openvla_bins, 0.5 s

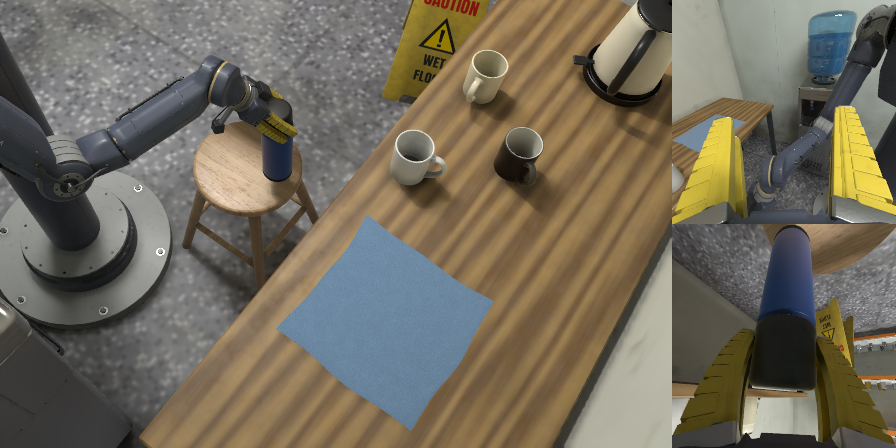R -124 -240 1554, 49 20 85, -35 -85 40, 69. L -238 -481 1172, -24 89 -39, -97 -26 -1, 110. Camera 2003, 7 -45 -89

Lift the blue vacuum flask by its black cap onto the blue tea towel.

129 124 104 128 128 128 138 128 128 128 128 128 128 255
